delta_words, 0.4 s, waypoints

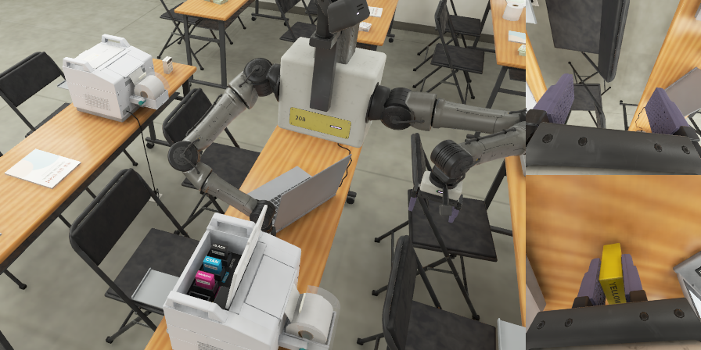R 20 1242 1032, 0 100 0, -6 0 100, 24. L 472 832 830, 0 100 0, -92 0 39, 94. Base. Camera 2009, 1 65 76, 100 -2 0

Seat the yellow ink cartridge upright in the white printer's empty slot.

R left 3 up 34 near 1 tipaway 0 close 24 B500500500
